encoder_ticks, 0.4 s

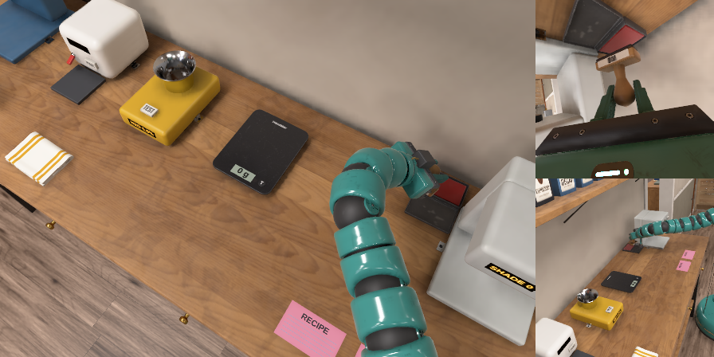R joints 1 17 28 8 -26 -29 80, 390 -775 129, -53 -67 -53, 79 -62 -1, 30. Torso joints 815. Camera 471 -215 844, 26 -43 -87, -85 -53 1
2062,2242,2364,2139,1751,1719,2960,30,815

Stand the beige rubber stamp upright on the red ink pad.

2103,2257,2352,2119,1710,1745,2967,25,815
